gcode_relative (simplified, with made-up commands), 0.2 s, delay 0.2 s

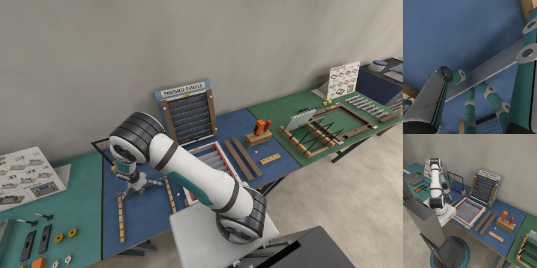R 459 346 41, 10 0 -99, 99 -2 10, 19, tips 0 -17 147, 113 -36 129, 10 14 147, -11 15 147, -112 -37 129. Base. Camera 13 159 922, 59 -26 -76, -40 -92 0

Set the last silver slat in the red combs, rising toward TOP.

G91 G1 X0.0 Y0.0 Z0.0 A0.0 B0.0 C0.0 S7.8
M100 (thumb) 0.0 2.7 0.1
M100 (middle) -1.0 -1.5 0.0
M100 (ring) 2.0 -2.2 0.1
